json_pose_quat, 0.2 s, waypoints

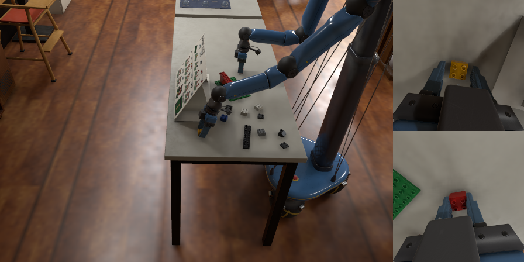R 446 -220 21, 0 0 -100, -16 -99 0, 30. L 688 325 21, 31 3 -95, 10 -100 0, 52. Base. Camera 777 1619 1203, -4 -74 -67, -100 2 4
{"right": {"position": [0.446, -0.220, 0.021], "rotation": [0.002, -0.997, 0.079, 0.002], "gripper": 0.030}, "left": {"position": [0.688, 0.325, 0.021], "rotation": [0.008, -0.987, -0.049, -0.156], "gripper": 0.052}, "base": [0.000, 0.000, 0.000]}

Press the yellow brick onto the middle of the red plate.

{"right": {"gripper": 0.000}}
